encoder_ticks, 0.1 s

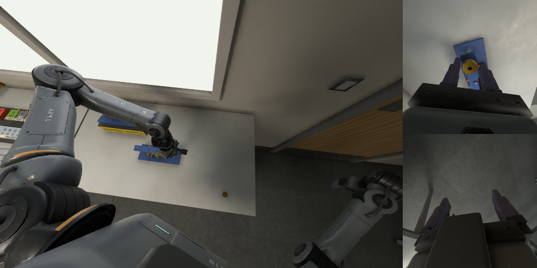R joints 19 25 15 80 -3 -100 -14, 501 -584 182, -2 -33 -94, -11 -94 33, 94. L joints 83 53 -121 127 -61 -25 -117, 292 248 126, 0 0 -100, -100 9 0, 40. Torso joints 543. Base. Head 28 69. Camera 210 26 850, 32 17 -93, 46 -89 0
2268,2333,2221,2962,2016,909,1894,94,2989,2657,669,3496,1350,1764,720,40,543,0,0,2048,2362,2830

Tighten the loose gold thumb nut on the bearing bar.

2269,2334,2221,2963,2016,907,1893,94,2971,2665,694,3497,1335,1760,1018,40,542,0,0,2048,2362,2830
